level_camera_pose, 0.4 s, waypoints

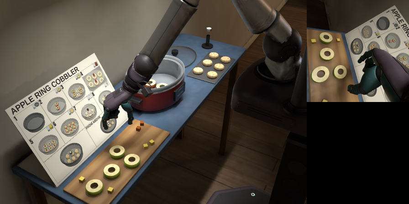R -132 753 901, 1 100 0, -96 1 -29, 46, tips 14 5 125, 15 88 126, 6 44 74, -10 41 66, -21 39 59. Base. Camera 890, -1 59 81, 100 2 0
R467688475501600500404501471046t500500500i500500500m500500500r500500500l500500500 B500500500

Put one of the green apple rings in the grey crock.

R464711470500600500405500470046t500499500l500500499
